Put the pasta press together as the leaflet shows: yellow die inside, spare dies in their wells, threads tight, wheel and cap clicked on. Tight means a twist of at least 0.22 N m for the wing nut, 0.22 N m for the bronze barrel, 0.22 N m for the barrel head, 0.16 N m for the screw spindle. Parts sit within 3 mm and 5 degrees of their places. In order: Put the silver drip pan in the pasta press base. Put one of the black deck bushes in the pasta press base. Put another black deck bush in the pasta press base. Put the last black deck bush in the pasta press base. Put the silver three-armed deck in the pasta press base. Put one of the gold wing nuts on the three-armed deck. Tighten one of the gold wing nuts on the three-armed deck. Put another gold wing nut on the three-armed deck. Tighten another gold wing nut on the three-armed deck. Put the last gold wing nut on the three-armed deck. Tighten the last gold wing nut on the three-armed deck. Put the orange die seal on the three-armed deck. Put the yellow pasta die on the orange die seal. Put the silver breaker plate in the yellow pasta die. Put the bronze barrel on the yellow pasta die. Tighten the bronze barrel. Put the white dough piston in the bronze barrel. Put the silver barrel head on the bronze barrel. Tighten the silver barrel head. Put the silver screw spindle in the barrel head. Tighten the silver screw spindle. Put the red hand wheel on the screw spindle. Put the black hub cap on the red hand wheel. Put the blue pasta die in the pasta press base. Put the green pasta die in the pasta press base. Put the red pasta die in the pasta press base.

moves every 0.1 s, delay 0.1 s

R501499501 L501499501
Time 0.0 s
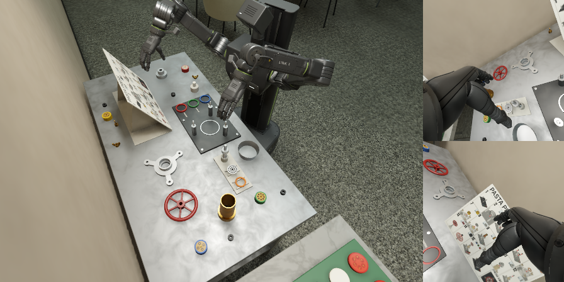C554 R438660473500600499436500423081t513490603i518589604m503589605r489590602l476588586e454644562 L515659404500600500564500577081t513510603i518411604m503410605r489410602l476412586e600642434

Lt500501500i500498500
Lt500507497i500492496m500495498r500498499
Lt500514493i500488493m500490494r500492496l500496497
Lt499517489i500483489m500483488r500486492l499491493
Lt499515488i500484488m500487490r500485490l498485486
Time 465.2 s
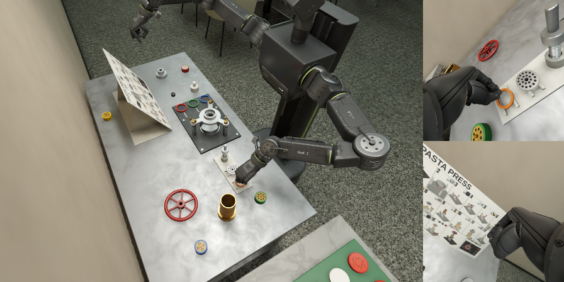C554 R418653505500600500408500461000t518537568i514541605m505536562r492534556l481532550e498626558 L530719363500600500588500548000t513462604i520458605m505459604r492466549l482466544e620652351

L499513501r499499499
L500511501l500499499
L500507500
Lr500499499
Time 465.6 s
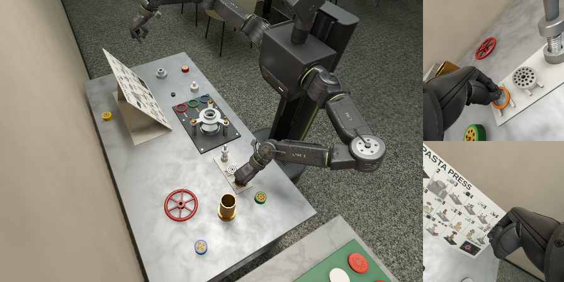C554 R418653505500600500408500461000t518537568i514541605m505536562r492534556l481532550e498626558 L529723363500600500588500548000t513462604i520458605m505459604r491465548l482465543e618654351

hold
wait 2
L501500501
L501502501
L501504501
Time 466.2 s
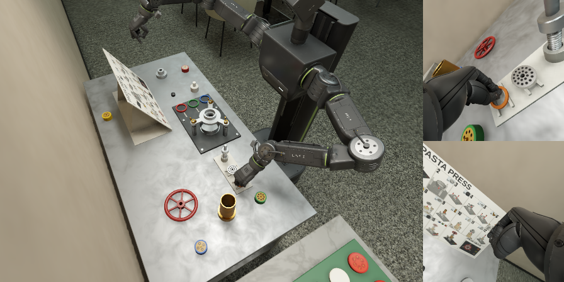C554 R418653505500600500408500461000t518537568i514541605m505536562r492534556l481532550e498626558 L529725363500600500588500548000t513462604i520458605m505459604r492464547l482465543e617654351

L501504500
L501504500
L501499500
hold
hold
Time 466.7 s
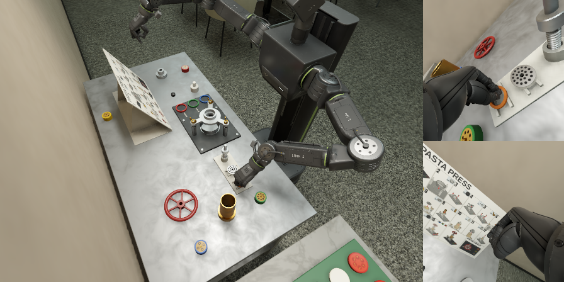C554 R418653505500600500408500461000t518537568i514541605m505536562r492534556l481532550e498626558 L529725363499600500588501548000t513462604i520458605m505460604r492464547l482465543e617655351

hold
hold
hold
L501497500500501500500
L501494500
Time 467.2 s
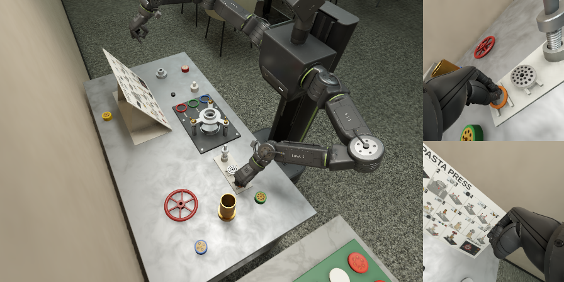C554 R418653505500600500408500461000t518537568i514541605m505536562r492534556l481532550e498626558 L529725363500600500588500548000t513462604i520458605m505460604r492464547l482465543e617654351

L500493499
L500493499t501488495i498507497m500505497
Lt501498498i500498500m501496500r500500501l500500501
L501497500t500519502i501480502m501481502r500502505l500501502
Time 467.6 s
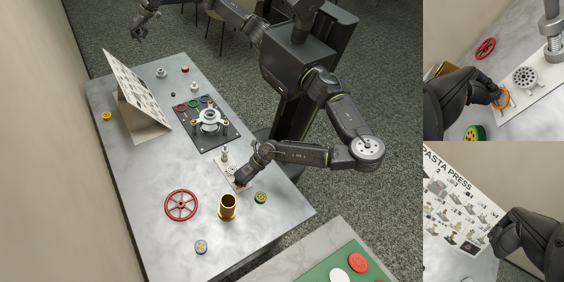C554 R418653505500600500408500461000t518537568i514541605m505536562r492534556l481532550e498626558 L529723363500600500588500547000t513463604i520457605m505459604r492464547l482465543e618654351

Lt500533501i501469501m501467501l501502506
Lt499532501i500472500m500472501r500501507l500501504
Lt500522499i500481498m499480499
Lt500509499i499493498m499490499r500500503l500500501
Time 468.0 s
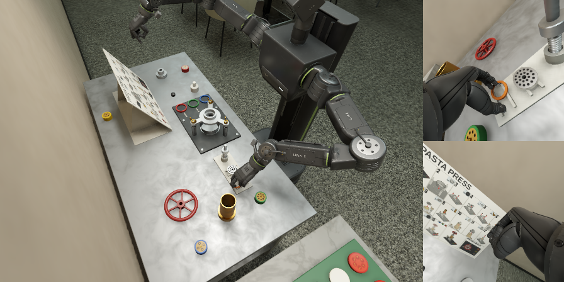C554 R418653505500600500408500461000t518537568i514541605m505536562r492534556l481532550e498626558 L529723363500600500588500547055t513494605i521427606m506427606r492466554l482466548e618654351

Lm500497499l500500501
hold
Ll500500501
Ll501501502
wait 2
L501501500
